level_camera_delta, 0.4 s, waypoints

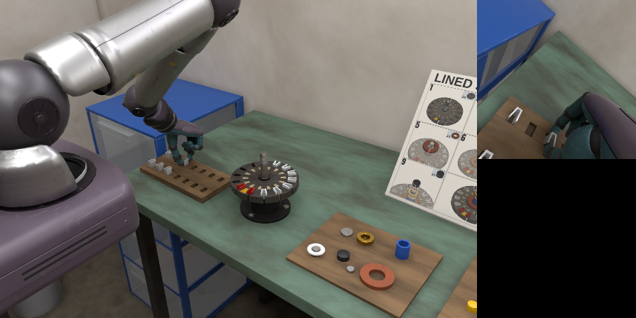R -173 558 1025, 0 100 0, 67 0 74, 7, tips 15 30 125, 16 61 126, 6 44 74, -10 40 66, -22 39 60. Base. Camera 592, -3 48 87, 100 6 0

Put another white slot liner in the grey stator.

R502477499500502500493t501512496i502487495m500500497r500500497l501500497
